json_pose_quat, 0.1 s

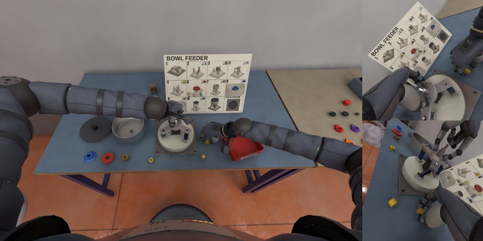R 466 -129 17, 1 0 -100, 56 83 0, 8, tips 15 35 124, 24 58 125, 6 57 125, -10 43 56, -22 42 51. L 502 25 134, 0 0 -100, -92 40 0, 30, tips 15 -25 124, 24 -69 126, 6 -69 125, -10 -40 66, -21 -39 60. Base. Head 0 55. Camera 122 0 680, 57 0 -82, 0 -100 0
{"right": {"position": [0.466, -0.129, 0.017], "rotation": [0.003, 0.291, 0.957, 0.001], "gripper": 0.008, "thumb": [0.015, 0.035, 0.124], "index": [0.024, 0.058, 0.125], "middle": [0.006, 0.057, 0.125], "ring": [-0.010, 0.043, 0.056], "little": [-0.022, 0.042, 0.051]}, "left": {"position": [0.502, 0.025, 0.134], "rotation": [0.000, 0.547, -0.837, -0.002], "gripper": 0.030, "thumb": [0.015, -0.025, 0.124], "index": [0.024, -0.069, 0.126], "middle": [0.006, -0.069, 0.125], "ring": [-0.010, -0.040, 0.066], "little": [-0.021, -0.039, 0.060]}, "base": [0.000, 0.000, 0.000], "head": [-0.001, 0.959]}

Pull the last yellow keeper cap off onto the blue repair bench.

{"right": {"position": [0.466, -0.129, 0.015], "rotation": [0.003, 0.289, 0.957, 0.001], "gripper": 0.000, "little": [-0.021, 0.041, 0.051]}, "left": {"gripper": 0.020, "thumb": [0.015, -0.030, 0.124], "index": [0.024, -0.063, 0.126], "middle": [0.006, -0.065, 0.125]}}
